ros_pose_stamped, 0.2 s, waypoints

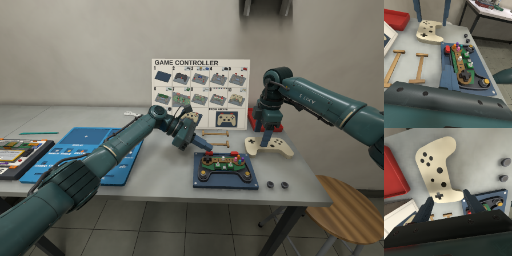R 598 -247 70, 0 0 -100, -100 4 0, 72. L 562 -58 47, -20 -85 -48, -97 24 -1, 0. Base. Head 0 36. Camera 116 0 448, 81 0 -58, 0 -100 0
right_pose: {position: {x: 0.5979, y: -0.2472, z: 0.0703}, orientation: {x: 0.694, y: -0.720, z: 0.003, w: 0.001}}
right_gripper: {position: 0.0721}
left_pose: {position: {x: 0.5623, y: -0.0581, z: 0.0466}, orientation: {x: 0.531, y: -0.678, z: 0.318, w: 0.397}}
left_gripper: {position: 0.0000}
base: {forward: 0.0000, left: 0.0000, turn_left: 0.000}
head: {pan: -0.001, tilt: 0.620}

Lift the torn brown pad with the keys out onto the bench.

right_pose: {position: {x: 0.5800, y: -0.2181, z: 0.0781}, orientation: {x: 0.694, y: -0.720, z: 0.000, w: 0.000}}
right_gripper: {position: 0.0701}
left_pose: {position: {x: 0.5623, y: -0.0572, z: 0.0390}, orientation: {x: 0.534, y: -0.681, z: 0.312, w: 0.392}}
left_gripper: {position: 0.0005}
